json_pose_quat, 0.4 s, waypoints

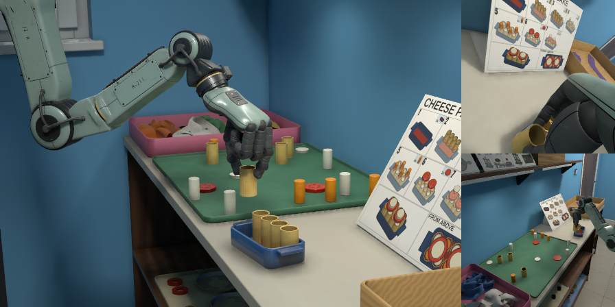R 308 -437 138, 0 0 -100, 17 -99 0, 16, tips 20 31 148, 20 78 150, 8 53 77, -13 51 68. Base. Camera -686 -1455 501, 66 71 -23, 73 -68 -2
{"arm": {"position": [0.308, -0.437, 0.138], "rotation": [0.002, -0.996, -0.084, -0.002], "gripper": 0.016, "thumb": [0.020, 0.031, 0.148], "index": [0.020, 0.078, 0.150], "middle": [0.008, 0.053, 0.077], "ring": [-0.013, 0.051, 0.068]}, "base": [0.000, 0.000, 0.000]}

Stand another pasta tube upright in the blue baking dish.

{"arm": {"position": [0.249, -0.493, 0.132], "rotation": [-0.002, -1.000, -0.011, 0.001], "gripper": 0.001, "thumb": [0.020, 0.042, 0.146], "index": [0.022, 0.067, 0.147]}}
